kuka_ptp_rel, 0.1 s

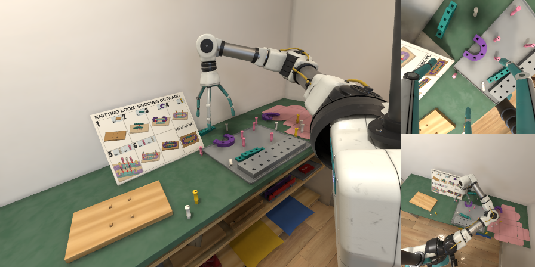R joints 125 71 -94 96 -80 107 40, 511 -382 970, 0 0 -100, -97 24 0, 175, tips 0 -94 200, 82 47 200, -82 47 200. Torso joints 206. Base. Camera 159 288 1271, 48 -76 -44, -87 -49 -11

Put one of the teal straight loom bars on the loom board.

PTP_REL {A1 -0.47, A2 2.42, A3 0.29, A4 3.64, A5 -0.75, A6 -0.83, A7 1.00}
GRIP(154.6)
SET_thumb({thumb_x 0.0, thumb_y 3.5, thumb_z 0.1})
SET_index({index_x -3.1, index_y -1.4, index_z 0.1})
SET_middle({middle_x 3.1, middle_y -1.4, middle_z 0.1})
